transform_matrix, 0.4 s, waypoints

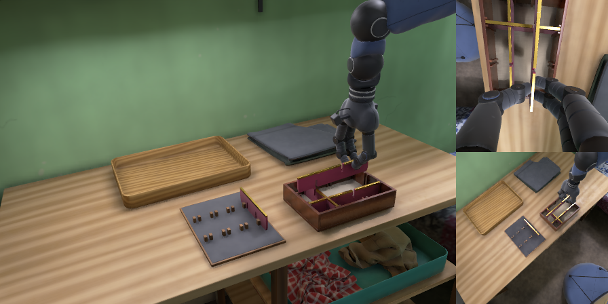R 727 -56 104, 9 -2 -100, 98 16 8, 0, tips 0 -10 176, 15 11 177, -15 11 177. Camera -89 453 579, 89 -19 -43, -23 -97 -6
matrix: -0.161 0.983 0.089 0.727 0.986 0.164 -0.024 -0.056 -0.038 0.084 -0.996 0.104; gripper: 0.000; thumb: 0.000 -0.010 0.176; index: 0.015 0.011 0.177; middle: -0.015 0.011 0.177

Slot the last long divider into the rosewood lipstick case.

matrix: -0.161 0.982 0.095 0.727 0.985 0.165 -0.042 -0.055 -0.057 0.087 -0.995 0.091; thumb: 0.000 0.006 0.168; index: 0.015 -0.002 0.172; middle: -0.015 -0.003 0.172
